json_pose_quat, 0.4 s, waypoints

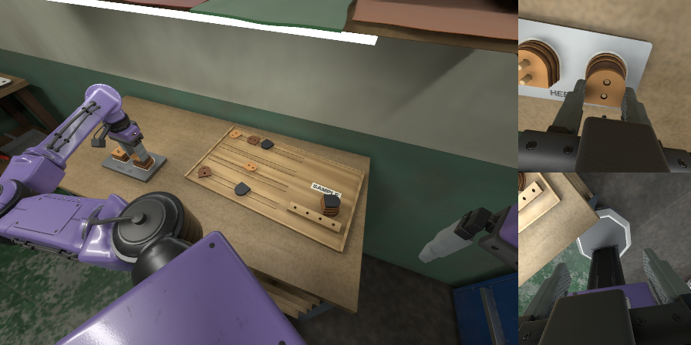R 326 -66 328, 0 0 -100, 0 -100 0, 94. L 102 722 71, -1 0 -100, 46 -89 -1, 46. Base. Head 50 51. Camera 99 59 597, 41 48 -78, 77 -64 0
{"right": {"position": [0.326, -0.066, 0.328], "rotation": [0.000, 1.000, 0.000, 0.000], "gripper": 0.094}, "left": {"position": [0.102, 0.722, 0.071], "rotation": [0.003, -0.972, -0.235, 0.005], "gripper": 0.046}, "base": [0.000, 0.000, 0.000], "head": [0.871, 0.888]}

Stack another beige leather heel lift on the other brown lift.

{"right": {"position": [0.327, -0.067, 0.328]}, "left": {"position": [0.102, 0.722, 0.061], "rotation": [0.007, -0.972, -0.235, 0.007], "gripper": 0.036}, "base": [0.000, 0.000, -0.001], "head": [0.858, 0.878]}
